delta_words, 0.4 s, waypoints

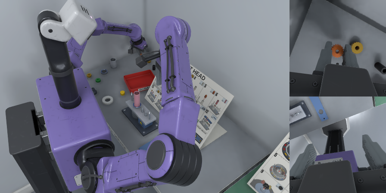R 74 570 611, 0 100 0, 41 0 -91, 94. L -16 965 1377, 22 94 28, 78 0 -63, 25. Base. Camera 1014, 0 70 72, 100 0 0

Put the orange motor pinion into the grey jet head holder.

R near 1 tipaway 0 L right 5 up 60 near 149 ccw 14 close 24 B500500500
